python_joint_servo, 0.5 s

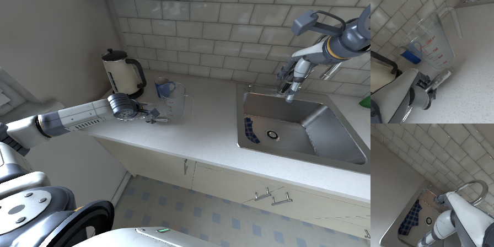R joints 87 45 -52 96 -116 100 -141, 514 -199 1157, 0 0 -100, 100 0 0, 96, tips 15 -12 123, 21 106 124, 4 106 125, -13 107 122, -28 104 102. L joints 56 75 -68 119 49 -58 51, 446 264 930, 1 0 -100, -100 2 -1, 0, tips 17 -48 119, 20 -57 123, 4 -57 123, -12 -62 121, -28 -62 109. Torso joints 593. Head 14 50. Camera 114 19 1380, 62 16 -77, 25 -97 0
right.servo_j([1.527, 0.781, -0.905, 1.673, -2.029, 1.742, -2.452])
right.gripper.move(0.096)
right.move_thumb(0.015, -0.012, 0.123)
right.move_index(0.021, 0.106, 0.124)
right.move_middle(0.004, 0.106, 0.125)
right.move_ring(-0.013, 0.107, 0.122)
right.move_little(-0.028, 0.104, 0.102)
left.servo_j([0.979, 1.312, -1.179, 2.076, 0.861, -1.021, 0.892])
left.gripper.move(0.000)
left.move_thumb(0.017, -0.048, 0.119)
left.move_index(0.020, -0.057, 0.123)
left.move_middle(0.004, -0.057, 0.123)
left.move_ring(-0.012, -0.062, 0.121)
left.move_little(-0.028, -0.062, 0.109)
torso.move(0.593)
head.move(0.250, 0.879)

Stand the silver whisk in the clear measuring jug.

left.servo_j([1.136, 1.347, -1.048, 2.136, 1.089, -1.227, 0.796])
left.move_thumb(0.018, -0.060, 0.114)
left.move_index(0.020, -0.044, 0.120)
left.move_middle(0.004, -0.053, 0.123)
left.move_ring(-0.012, -0.059, 0.121)
